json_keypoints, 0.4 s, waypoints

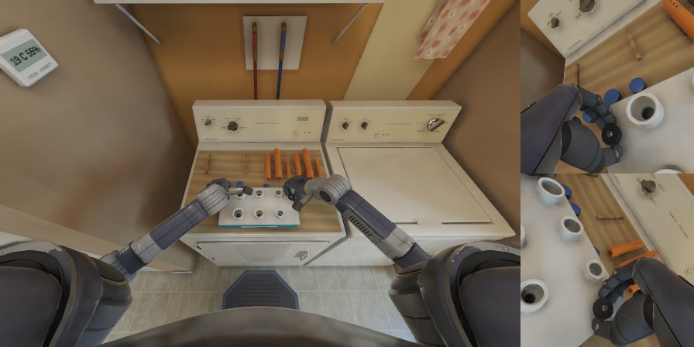R 435 -129 991, 0 1 -100, 83 56 0, 26, tips 15 26 125, 23 67 126, 6 67 125, -10 40 66, -22 39 59. L 432 140 991, 0 1 -100, -98 -21 0, 26, tips 15 -26 124, 24 -67 126, 6 -67 126, -10 -40 66, -21 -39 59. Base. Head 0 55. Camera 105 0 1625, 57 0 -82, 0 -100 0
{"right": {"points": [435.0, -130.1, 1110.5, 415.8, -142.4, 990.4, 454.0, -116.4, 990.6], "thumb": [15.3, 25.7, 124.7], "index": [23.4, 67.0, 125.5], "middle": [5.9, 66.9, 125.4], "ring": [-10.0, 40.1, 66.0], "little": [-21.6, 39.0, 59.2]}, "left": {"points": [431.8, 139.8, 1110.5, 409.0, 135.6, 990.6, 454.3, 145.4, 990.5], "thumb": [15.2, -25.8, 124.3], "index": [23.6, -67.2, 125.6], "middle": [6.3, -67.0, 125.5], "ring": [-9.7, -40.2, 65.8], "little": [-21.0, -39.2, 59.3]}, "base": [0.0, 0.0, 0.000], "head": [0.000, 0.959]}

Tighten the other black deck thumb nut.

{"right": {"points": [434.9, -130.0, 1110.5, 422.6, -137.7, 990.5, 447.0, -121.2, 990.6], "thumb": [16.3, 37.1, 121.8], "index": [22.5, 61.6, 124.5], "middle": [5.7, 60.9, 123.4], "ring": [-10.0, 40.1, 63.0], "little": [-20.6, 40.0, 57.2]}, "left": {"points": [432.0, 140.3, 1110.6, 417.3, 137.5, 990.7, 445.5, 143.3, 990.5], "thumb": [16.2, -34.4, 122.6], "index": [22.8, -61.3, 124.6], "middle": [6.3, -61.1, 123.6], "ring": [-9.7, -40.2, 63.8], "little": [-21.0, -39.2, 57.3]}, "base": [-0.6, 0.4, -0.001], "head": [-0.002, 0.959]}
